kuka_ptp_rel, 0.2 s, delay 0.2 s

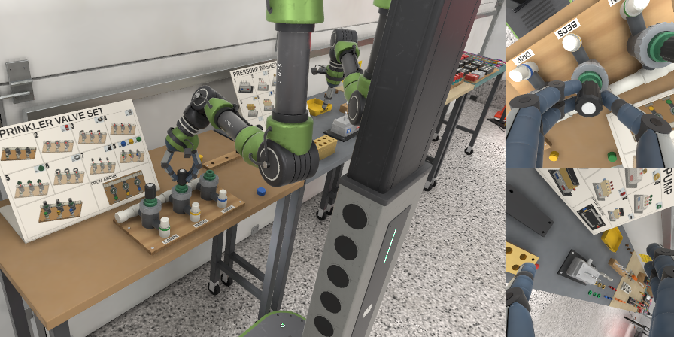R joints 41 -10 125 0 -110 0, 389 -485 261, 53 -46 -71, 53 -47 71, 126, tips 0 -75 146, 12 74 147, -12 74 147. L joints -14 -17 112 -37 -82 -108, 380 213 132, -1 -1 -100, 56 83 -1, 21, tips 0 20 145, 12 -18 146, -12 -18 146. Torso joints 843. Camera -433 893 792, 55 -67 -50, -73 -67 11

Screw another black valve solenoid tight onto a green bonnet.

L: PTP_REL {A1 3.29, A2 -1.09, A3 0.72, A4 9.63, A5 6.29, A6 -17.59}
L: GRIP(6.2)
